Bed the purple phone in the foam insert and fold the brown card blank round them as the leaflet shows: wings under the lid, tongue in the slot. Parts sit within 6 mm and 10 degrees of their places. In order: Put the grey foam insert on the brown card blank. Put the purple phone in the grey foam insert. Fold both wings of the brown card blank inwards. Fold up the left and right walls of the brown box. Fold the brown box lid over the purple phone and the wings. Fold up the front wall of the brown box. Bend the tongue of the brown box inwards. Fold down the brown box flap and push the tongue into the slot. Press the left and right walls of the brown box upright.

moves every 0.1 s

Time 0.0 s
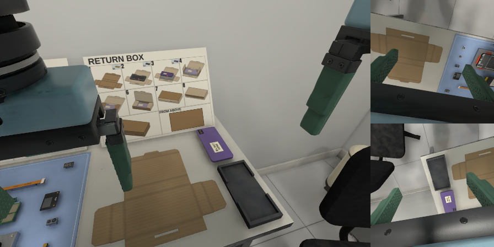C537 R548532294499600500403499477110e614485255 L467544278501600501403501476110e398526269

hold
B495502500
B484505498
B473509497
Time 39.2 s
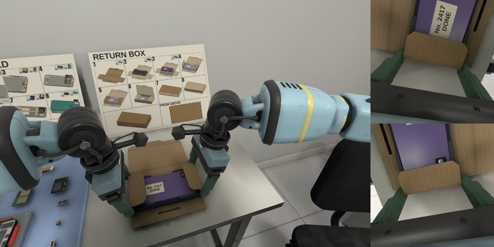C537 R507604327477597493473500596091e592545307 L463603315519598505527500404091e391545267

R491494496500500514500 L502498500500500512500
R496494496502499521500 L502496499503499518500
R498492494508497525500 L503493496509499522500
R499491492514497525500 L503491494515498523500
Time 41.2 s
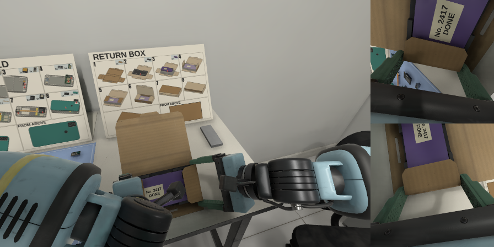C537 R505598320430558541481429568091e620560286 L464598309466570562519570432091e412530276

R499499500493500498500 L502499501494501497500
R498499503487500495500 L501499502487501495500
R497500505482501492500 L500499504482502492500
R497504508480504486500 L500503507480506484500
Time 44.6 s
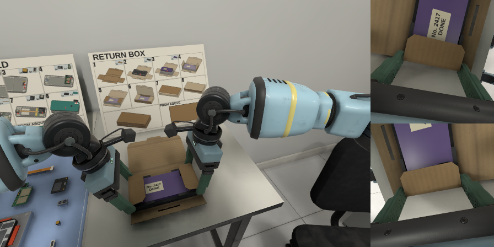C537 R504604327479597488473506596091e586545309 L464603316536593504527494404091e386546264

R499506497507500507500 L500507497507501507500
R500506499 L500506499503501503500
R500504500 L500504500
R500504500500500500500 L500504500500500500500
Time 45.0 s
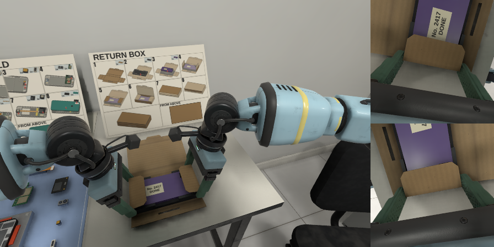C537 R504605327475597493473500596091e591546307 L464605316531595509527500404091e387545264

hold
hold
R500503500499500499514 L500503500500500500514
hold
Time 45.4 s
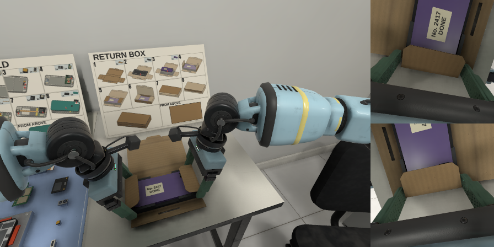C537 R504606327475597493473500596099e591546307 L464605315531595509527500404105e386545264

R500503500500500500500 L500502500
R500501500
R506497501501500497500 L498495499499501503500
R517491505502500492500 L496487499498503509500
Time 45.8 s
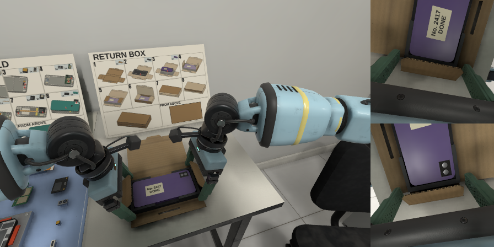C537 R506605327478597494473500596105e591546307 L464604315528596508526500403105e387545264

R525486508503500489500 L494478499498505517500
R529486509503500488500 L493471498498507523500
R523489511502500491480 L494472497499509525500
R511495516501500498500 L496479496500512522500
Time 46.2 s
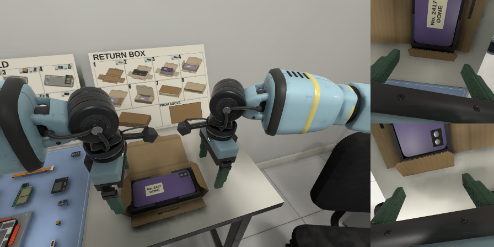C537 R516600331492600497473500596090e593541306 L461593314497600505513506401105e396532270

R498500524499500504460e497501501 L501487495502516519495e525477509
R491502534497500508462e492505503 L509492494505521516500e523480507
R488502539497500510460 L516494493507526514494
R487503539497500511463 L521495492508530514500
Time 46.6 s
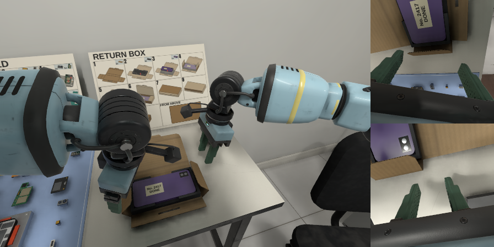C537 R513600346479598494473501596035e590543307 L466590311478596519477514404094e406524273

R486504537497500511468 L523495494508531514496
R486506534498500510500 L523497497507530513500
R484508531498500509493 L521499502507529513500
R483510529498500509500 L519503505508529514500
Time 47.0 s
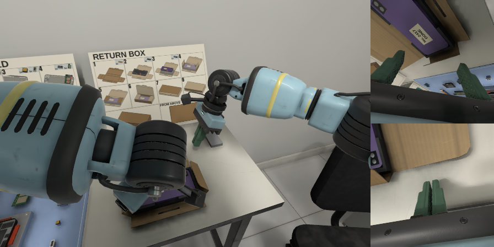C537 R507603360465593490473501596003e581548310 L475589310472587542435515426090e417519275

R484511525498501508495 L518507507508529514496e522494504
R487509518499501506500 L519511507508530514500e523496504
R490507511499500504500 L518514507508528514500e522499504
R493506505 L516517505507524512500
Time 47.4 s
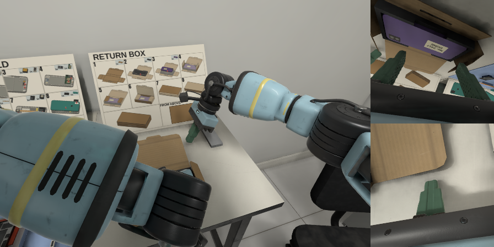C537 R502607367458590488473501596000e570553311 L483594313477574563408505461086e426518277

R495505502 L512518504505517509500
R496503501 L507517502502509505500
R497503500 L502517501501504501500
R497502499 L500517502
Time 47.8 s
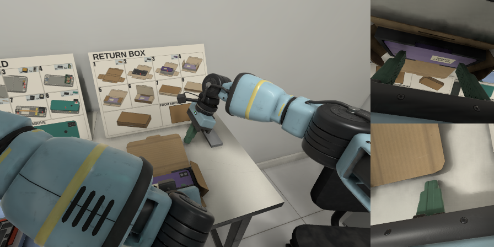C537 R500608368458590488473500596000e568554312 L486602314481571568404500474086e431521278

L500513501500500500500
R499501500
hold
hold
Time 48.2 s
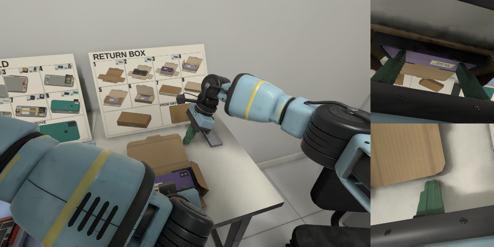C537 R500608368458590488473500596000e568554312 L486603314481570569404501473086e432523279

L499503500
R498500499
R493499498
R491499498
R494499499
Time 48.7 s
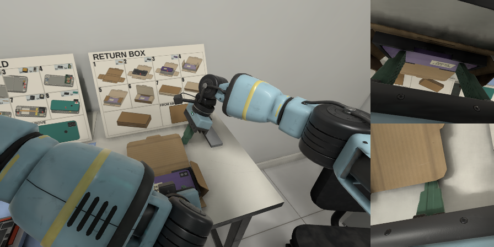C537 R498608367458590488473500596000e566554312 L486603314481570569404501473086e432523279

R497496496499500504500
R499489492497500510500
R501484488496500512500
R501482485497500512500
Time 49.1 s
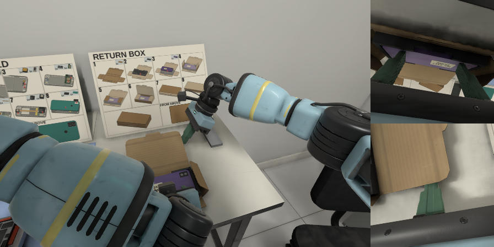C537 R497604364448584485473500596000e573555311 L486603314481570569404501473086e431523279

R502481483497500510500
R503483481497500507500
R503484481498500504500
R504486479499500502500e522493495
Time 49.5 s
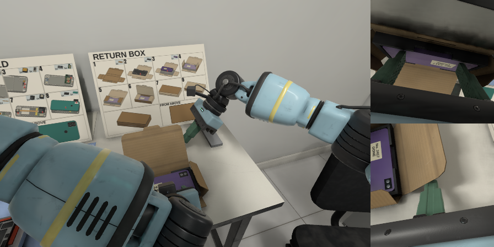C537 R498596356439577483474500596000e584555309 L486603314481570569404501473086e431523279

R504488479
R505490479501499498500
R505491481501499496500
R505492482501500494500
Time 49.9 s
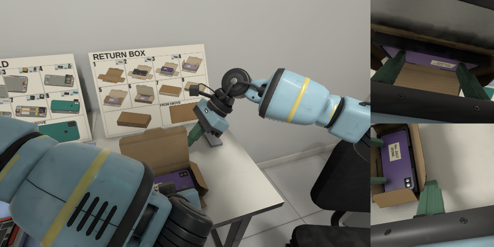C537 R500591347441579484473500596000e592552307 L486603314481570569404501473086e431523279

R505495482502500491514
R504496483504500488507
R502498484504500485513
R499499486504500483500
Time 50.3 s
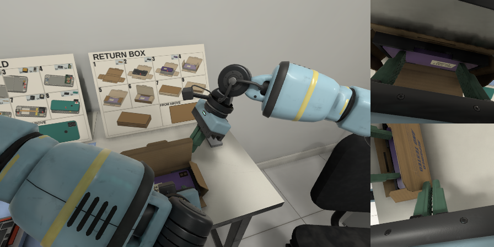C537 R502590340455589488474500596007e592546307 L486603314481570569404501473086e431523279

R494501487505499482526
R484502485504499481500
R478503485502500482528e457481509
R477504487502500484500 L499503500
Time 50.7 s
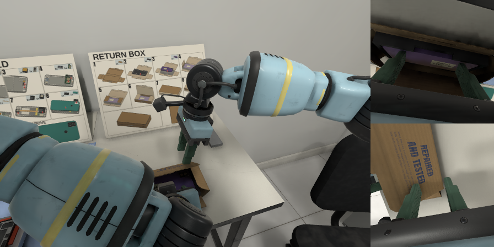C537 R496590334481598493473502596047e578538310 L486603314482570569404501473086e432523279

R479505490501499487524
R481506492500499489500
R484507494499500491517
R486508495499500493500
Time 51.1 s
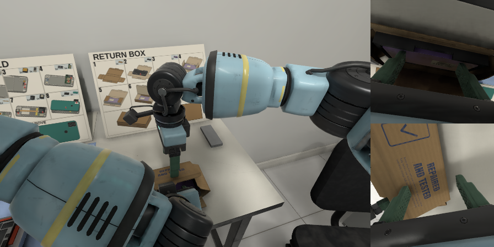C537 R488592330498600493473507596084e563535312 L486603314482570569404501473086e432523279

R490507497499500496500
R495504499
R499502500500500500500
hold
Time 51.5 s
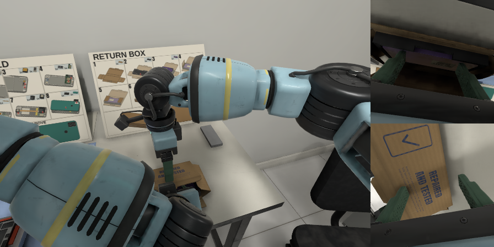C537 R485594329502600492473509596085e558536312 L486603314481570569404501473086e432523279

hold
hold
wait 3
R500503502499500500505 L501500499
R499506503498500499500 L503497497
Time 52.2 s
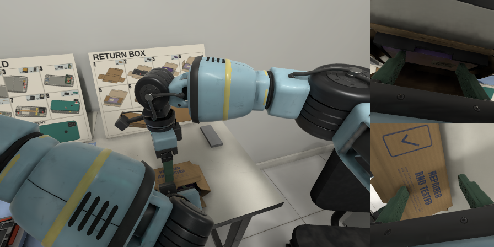C537 R486595330502600491473510596090e558536312 L486603314481571568404500473086e432523279

R499509502497500499500 L505495490
R500510500496500499500 L507493481499500500500
R501510500496500499500 L510497469494500498500
R500510500496500499500 L511503463489500497489
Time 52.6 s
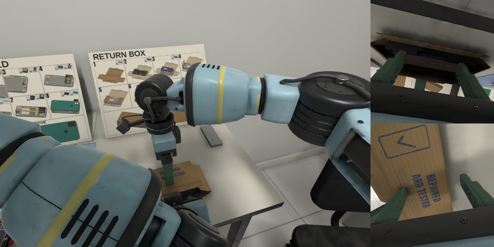C537 R485598330504599485473515595090e556539312 L489601306482573566404500473086e434522279

R500510500497500499500 L509509467485500496500
R500509499498500499500 L507513476483500495500
R500507499498500499500 L504514487482499495500
R500504500 L501513496482499495495
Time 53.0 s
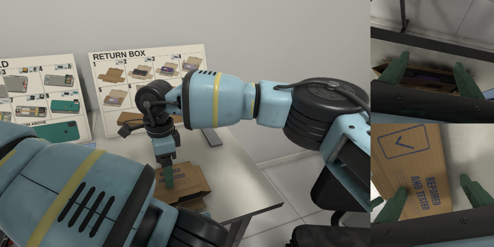C537 R485602329505598481474520594090e554542312 L492607295487589543404500473070e430526280

R500502500 L499510502483500495500
L498507504485500495500
L499504503491500497500
hold
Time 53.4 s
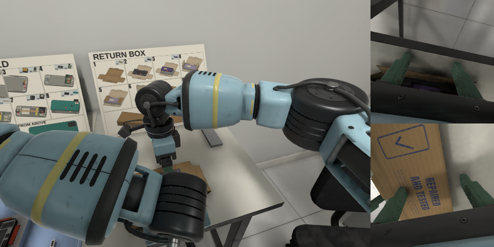C537 R485602330505598481474520594090e554542312 L492609296493596527404500473070e423530280

L500501501499500500500
hold
hold
L497501505502500501500e500495499
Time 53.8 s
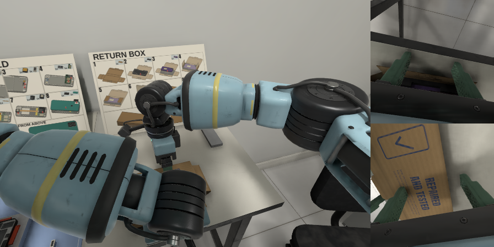C537 R485602329505598481474520594090e554542312 L492609296493596526404500474070e423530280

R501501499499500500503e500499500 L494501510
R501500498 L493501512503499502500e500499500
R500499499500500500495 L495501511505499502500e502500500
R501503497 L497501506508500503500
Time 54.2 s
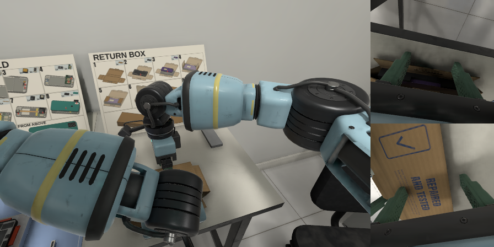C537 R486602328506598480474521594085e554541312 L490608299492595531404501474070e423528279

R502500497500500500494 L497499508512500504500
R500497498 L497498510514499505500
R501501496 L498498507515500504500
R501501496501500500500 L498497506514500504500
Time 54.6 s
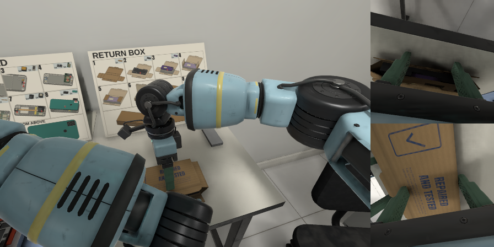C537 R486601327505598480474520594083e555541312 L489607302487586550404500474070e427526279

R501500496501500500496 L498497506513500504500
R501500495 L498498507513500504500
R502500495500500500497 L498498507512500504500
R502500494 L498498508510500503500
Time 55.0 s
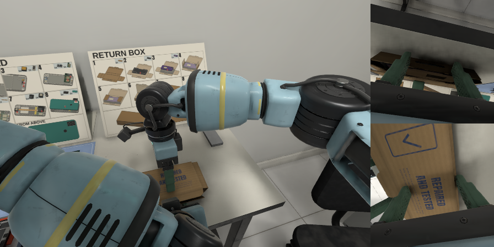C537 R487601325505598481474519595077e557541312 L488606305483576563404500473070e433525279

R502499495 L498499509508500502500
R501500496500500500500 L497499509506500502500
R501500496 L497499510504500502500
R500500496 L497499508
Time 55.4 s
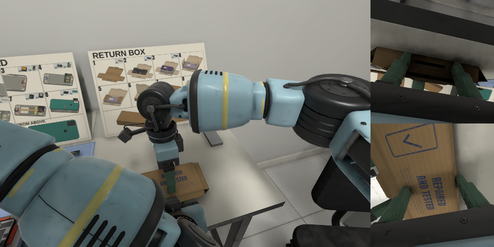C537 R487601324505598482474518595078e558540312 L488606308481569570403500474070e435525280

R500501496 L497499506502499500500
R500502496500499500500 L497500505
R500504496502499501500 L498500505
R501505495504499501500 L498501505
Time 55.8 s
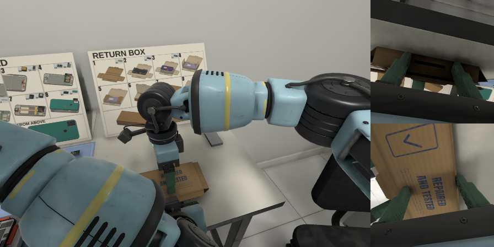C537 R487601324504599486474514595078e559540312 L488606308481568570404500474070e435525280

R501506495505500502500
R501506495503500501500
hold
L498501505
R500505496499499500500
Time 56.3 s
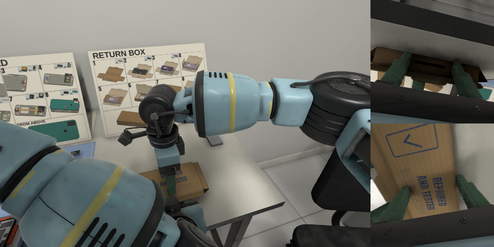C537 R487602324502600491474509596078e560539312 L488606309481568571404500474070e436525280

hold
L498501504
R500505498 L500501500498500500500
R499505500499499499500 L501500494496500500493
L504499486494499499500
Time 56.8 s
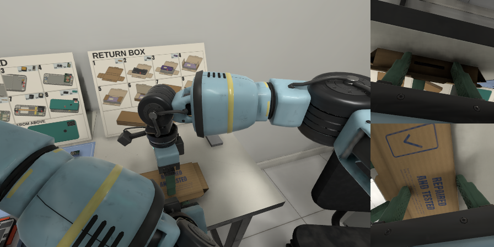C537 R487602324503599490473511596078e560540312 L488606307481571568404500474063e435525280

L506498481491499497482
L505498482489500496500
L503497487487500496469
L502495492484500496500
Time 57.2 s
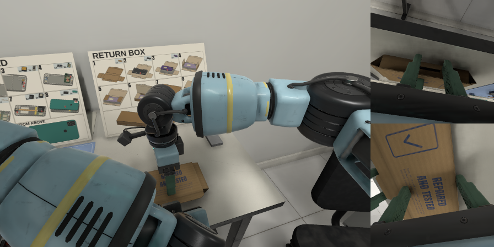C537 R487602324503599490473511596078e559540312 L490605300485582555404500473029e431524279

L502494495482500495475
L501494498483500495500
L500495500485500496500
L499498503490500497500
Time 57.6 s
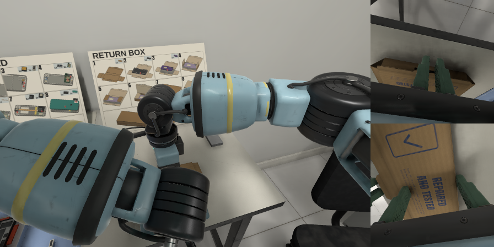C537 R487602324503599490473511596078e560540312 L490602299490594534404500473011e423525278

R500505499501500501500 L498500505495500498500
L498502505
L498504505500500500503
L499505505
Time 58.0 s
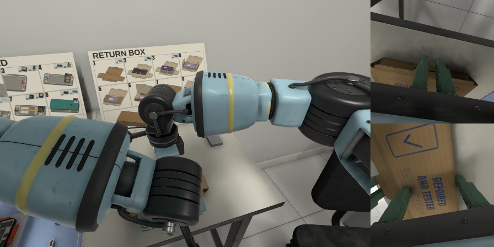C537 R487602325502599490473510596078e560540312 L490603301492595531404500473014e422526278

L498504507502500501496
L497505509505500501500
R500505498501500500500 L498505510507500502500
L499504508508500503500
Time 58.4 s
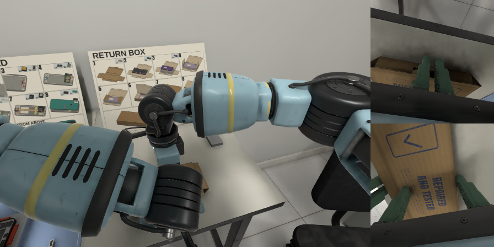C537 R487602324503599490473510596078e560540312 L489605303489592537404500473009e423527279

L499502506510500503500
L498502504511500503500
L498502505512500503500
L498502505514500504500
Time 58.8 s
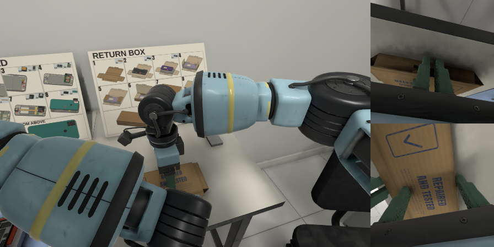C537 R487602324503599490473510596078e560540312 L488606305486584552404500473009e427526279

L498500505516500505500
L499500504512500504500e517495501
L500500502506500502500e510496500
L500500501
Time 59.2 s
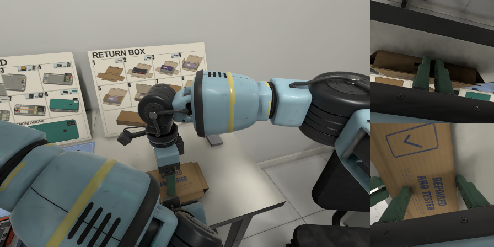C537 R487601324503599490473510596078e560539312 L488606306482575564404500473009e433524280

hold
hold
hold
hold
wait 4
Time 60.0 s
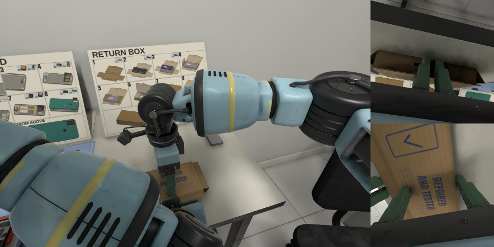C537 R487601324503599490473510596078e560539312 L488606306482575564404500473009e433524279

R500505500 L502499493501500500500
R500504500 L504498486502500500500
L505497485
L504494488
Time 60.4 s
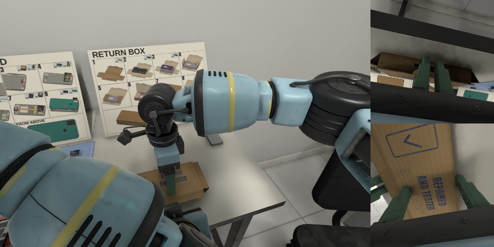C537 R487601324503599490473510596078e560539312 L489605302482573565404500473009e435524280

L502489493498500500500
L501486498497500499500
L499488504496500499500
L498492507496500499500
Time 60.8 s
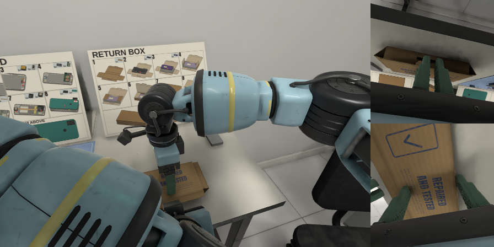C537 R487601324503599490473510596078e560539312 L490600300483576563404500473009e433521279

L497497508497500499500
L498502507497500499500
L498507505496500499500
L499510503496500499500
